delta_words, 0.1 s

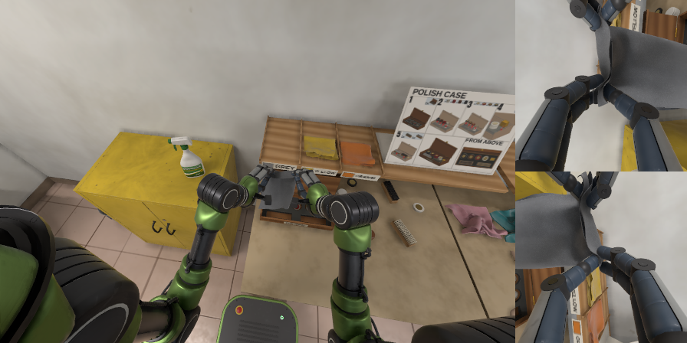R 129 530 376, -32 27 91, 5 -95 31, 0, tips 0 -9 147, 12 3 148, -12 4 147. L 36 542 393, 58 28 76, -5 95 -31, 0, tips 0 7 147, 12 -5 147, -12 -6 148. Base. Camera 1811, 0 80 59, 100 0 0

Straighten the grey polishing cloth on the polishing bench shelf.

R right 0t500509496i500493497m500495498 L right 0t500486493i500510496m500513494 B500500500
